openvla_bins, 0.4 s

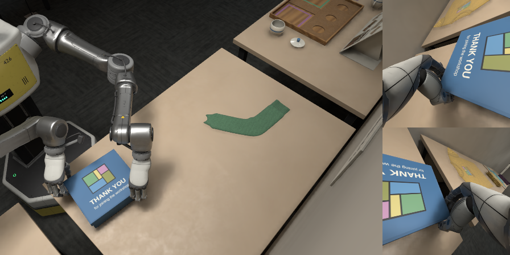R -459 212 1166, -1 58 82, -7 81 -58, 45, tips 13 19 134, 25 81 136, 6 79 135, -11 74 131. L -195 228 1177, -1 58 82, 8 -81 58, 43, tips 13 -20 134, 25 -80 136, 6 -79 135, -11 -74 132. Base. Camera 1144, 1 -57 -82

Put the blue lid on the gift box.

128 128 128 128 128 128 124 129 124 128 128 132 128 128 130 128 128 130 128 128 129 129 128 128 128 121 129 132 128 128 124 128 128 126 128 128 126 128 128 128 128
